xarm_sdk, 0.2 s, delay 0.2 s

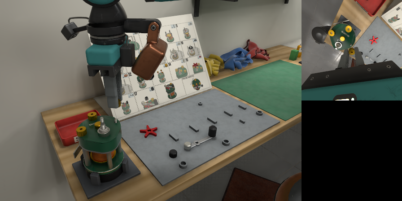R 776 288 178, 0 0 -100, 14 -99 0, 19. Camera 578 667 409, 26 -83 -49, -96 -29 -2
arm.set_servo_cartesian([775.7, 288.5, 177.9, 179.9, 0.1, 7.8])
arm.set_gripper_position(143)

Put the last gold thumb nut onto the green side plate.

arm.set_servo_cartesian([780.3, 290.8, 152.1, 180.1, -0.1, 9.1])
arm.set_gripper_position(105)
